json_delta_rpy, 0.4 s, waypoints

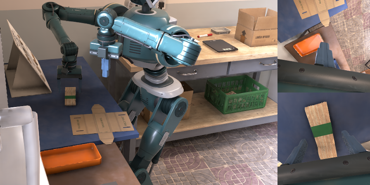R 350 -144 49, 0 0 -100, 86 -51 0, 84. L 420 250 303, 0 0 -100, -56 83 0, 0. Base. Camera 1181 1336 888, -58 -68 -44, -78 63 6

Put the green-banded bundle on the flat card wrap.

{"right": {"position": {"x": -4.1, "y": -6.0, "z": -29.8}, "grip": 0.67}, "left": {"position": {"x": 0.1, "y": 0.1, "z": -0.4}}}
